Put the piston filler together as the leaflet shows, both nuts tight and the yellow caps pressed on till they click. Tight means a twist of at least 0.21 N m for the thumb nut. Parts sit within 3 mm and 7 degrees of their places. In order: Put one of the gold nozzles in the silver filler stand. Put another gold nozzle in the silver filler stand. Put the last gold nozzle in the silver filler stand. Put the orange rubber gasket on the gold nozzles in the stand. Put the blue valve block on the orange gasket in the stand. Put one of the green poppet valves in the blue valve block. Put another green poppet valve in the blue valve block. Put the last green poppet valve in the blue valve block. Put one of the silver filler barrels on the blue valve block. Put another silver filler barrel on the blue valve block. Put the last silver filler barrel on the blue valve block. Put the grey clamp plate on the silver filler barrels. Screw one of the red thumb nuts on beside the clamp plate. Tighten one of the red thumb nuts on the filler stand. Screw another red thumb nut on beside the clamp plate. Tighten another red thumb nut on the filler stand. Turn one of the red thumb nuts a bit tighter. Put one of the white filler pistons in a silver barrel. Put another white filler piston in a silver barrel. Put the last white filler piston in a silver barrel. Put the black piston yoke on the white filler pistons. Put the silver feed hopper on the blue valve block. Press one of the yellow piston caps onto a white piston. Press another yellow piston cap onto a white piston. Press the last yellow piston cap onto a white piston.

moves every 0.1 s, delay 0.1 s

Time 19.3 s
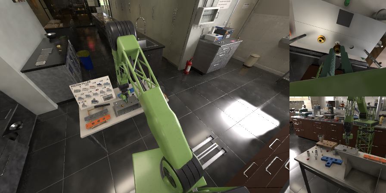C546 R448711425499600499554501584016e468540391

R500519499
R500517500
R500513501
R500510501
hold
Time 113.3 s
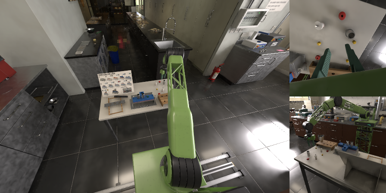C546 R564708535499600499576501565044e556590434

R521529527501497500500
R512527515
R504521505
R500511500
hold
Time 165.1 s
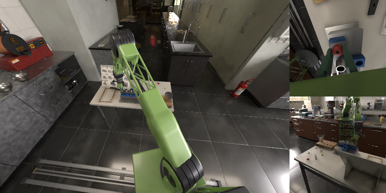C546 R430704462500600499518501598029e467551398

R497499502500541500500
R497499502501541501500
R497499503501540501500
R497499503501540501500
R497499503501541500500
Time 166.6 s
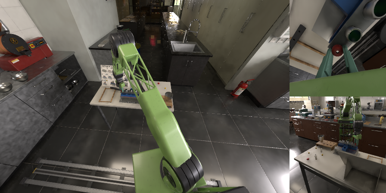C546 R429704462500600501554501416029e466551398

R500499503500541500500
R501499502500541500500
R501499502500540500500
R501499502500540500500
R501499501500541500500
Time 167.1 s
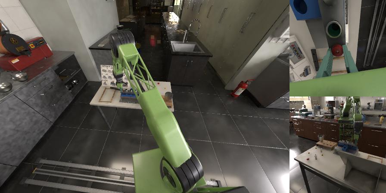C546 R429704462500600501488501401029e467552398

R501499501500541500500
R501499501500541500500
R501499501500536500500
R501499500500520500500
R501499500500506500500
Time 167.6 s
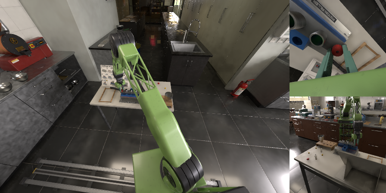C546 R429704463501600500427501432029e467552398

hold
hold
R501499500500483500514
R501499500500466500509
R501499500500459500500
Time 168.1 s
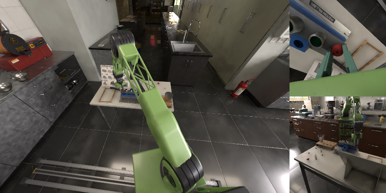C546 R429704463501600500438501422035e467551398

R500500500500459500500
R500501500500459500500
R500500500500459500500
R501500500500459500500
R501500500500460500500
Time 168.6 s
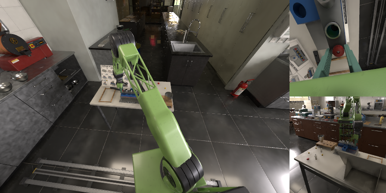C546 R430704463500600501511501401038e467551398

R500500500500460500500
R499500500500459500500
R499500500500459500500
R500500501500460500500
R500500501500460500500
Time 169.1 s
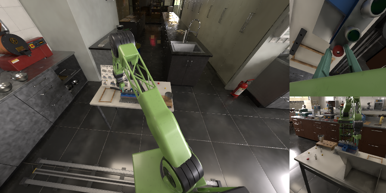C546 R430704463500600501577501436038e467552398

R500500500500459500500
R500500500500459500500
R500500500500460500500
R500500500500460500500
R500500499500459500500
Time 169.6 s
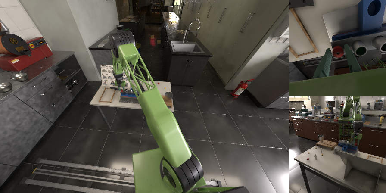C546 R430704463499600500600501508038e467552398

R500500500500459500500
R499500500500460500500
R499500500500460500500
R500500500500459500500
R500500500500459500500
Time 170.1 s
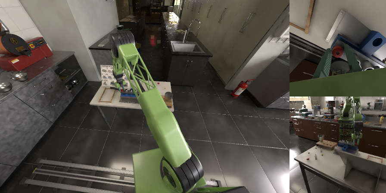C546 R429704463499600500566501575038e467552398

R500500500500460500500
R500500500500460500500
R500500500500459500500
R500500500500459500500
R500500500500460500500
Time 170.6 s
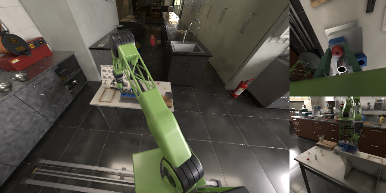C546 R429704463500600499495501600038e467552398

R500500500500460500500
R500500500500459500500
R500500500500459500500
R501500500500460500500
R501500500500460500500
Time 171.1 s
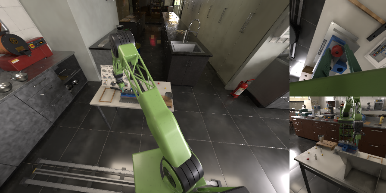C546 R429704463500600499427501568038e467552398

R500500500500459500500
R500500499500459500500
R500500499500459500500
R500499500500460500500
R499500500500465500500
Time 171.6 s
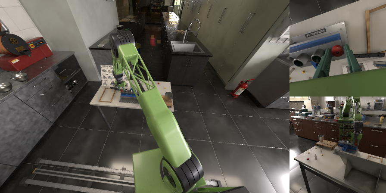C546 R429704462501600499400501497038e466551398

R500500500500480500500
hold
hold
hold
R500500500500517500478
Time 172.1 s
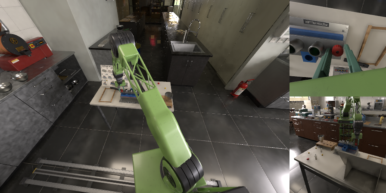C546 R429704462501600500404501473038e467551398

R500500500500534500500
R500500500500540500500
R500500500500541500500
R500500500500541500500
R500500500500540500500
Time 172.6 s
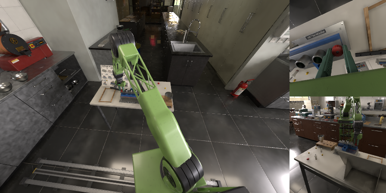C546 R430704462501600499406501535029e467551398

R499500500500540500500
R499500500500541500500
R499500500500541500500
R499500500500540500500
R499499500500540500500
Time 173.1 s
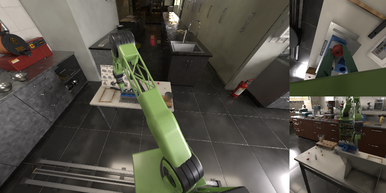C546 R430704462500600499457501590029e467551398

R499499501500541500500
R499499501500541500500
R499500501500540500500
R499500501500540500500
R499500501500541500500
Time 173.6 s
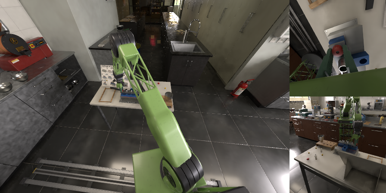C546 R430704462499600499532501595029e467551398

R499500501500541500500
R499500501500540500500
R499500502500540500500
R499500502500541500500
R499500502500541500500
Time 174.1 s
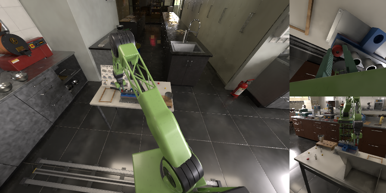C546 R430704462499600500589501546029e467551398

R499500502500540500500
R499500502500540500500
R499500503500541500500
R500500503500541500500
R500500503500540500500
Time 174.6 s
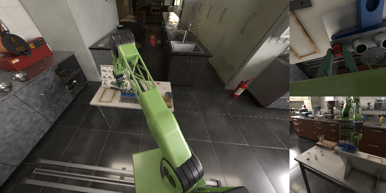C546 R430704462499600500596501471029e467552398

R500500503501540500500
R500500503501541499500
R500500503500541499500
R500500503500540500500
R501500502500540500500
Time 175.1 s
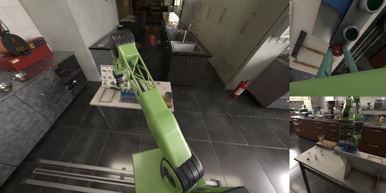C546 R430704462500600501549501413029e467552398

R501500502500541500500
R501500502500541500500
R501500501500541499500
R501500501500540499500
R501500501500540500500
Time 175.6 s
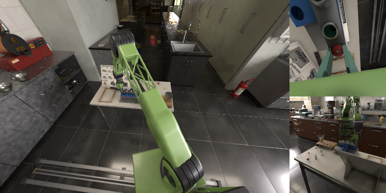C546 R430704462501600501474501403029e467552398

R501500501500541500500
R501500501500536500500
R501500501500520500500
hold
hold
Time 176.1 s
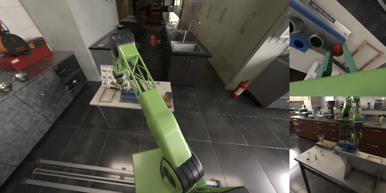C546 R429704462501600500426501432029e467552398

R500500500500500500500
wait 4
R500500500500500500515
R500500500500500500513
hold
hold
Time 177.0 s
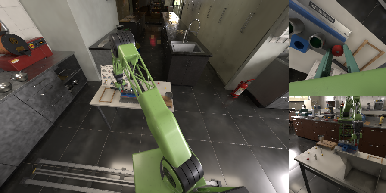C546 R429704462501600500426501433042e467552398

R500493500500499500500
R499479501500498500500
R506473505500493500500
R519480513500487500500
R529492521500483500500
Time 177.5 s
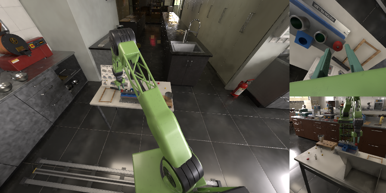C546 R431696464501600500432501427042e471546397

R533501524500481500500
R537507525500481500500
R541509527500481500500
R544510528500481500500
R544511528500481500500
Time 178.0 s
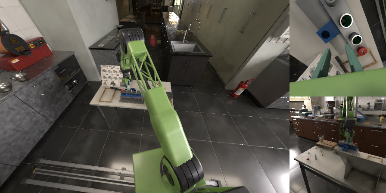C546 R451697478501600501461501408042e484550406

R545512529500481500500
R547511530500481500500
R547511529501481500500
R544511528501481499500
R542509528500481499500
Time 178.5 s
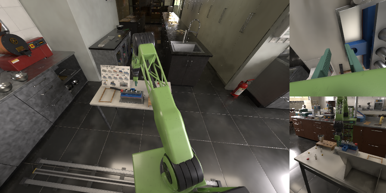C546 R476704494500600501497501400042e500559416

R542511529500482500500
R543512530500482500500
R542511528501481500500
R541510528501481500500
R541508528500481500500
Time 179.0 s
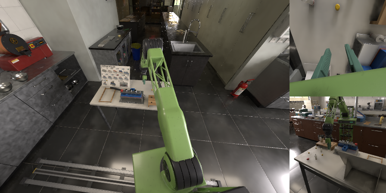C546 R499709510500600501532501405042e515570425

R542509528500481500500
R543510528501482500500
R544513528501482500500
R545514528500481500500
R545515529500481500500
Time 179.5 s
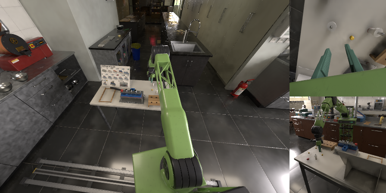C546 R523715525500600501563501423042e531585433

R543515530501481500500
R540514528501481499500
R536514525501481499500
R531517522500482500500
R527523518500484500500
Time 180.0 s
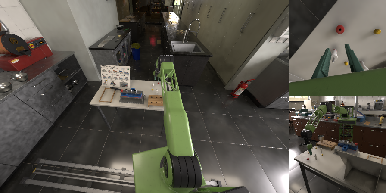C546 R544723540500600501587501450042e544607439

R519527513501488500500
R508524507501493500500
R502516502
hold
hold
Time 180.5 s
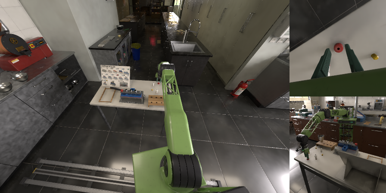C546 R551734545499600501593501464042e547620441

R500500500
hold
hold
hold
R499502497
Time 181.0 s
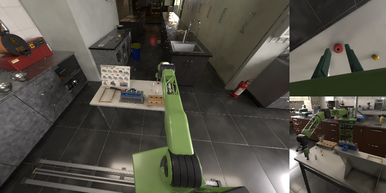C546 R551734545499600501593501464042e547620441

R498505494
R499509496
R500512499
R500513500
R499510499
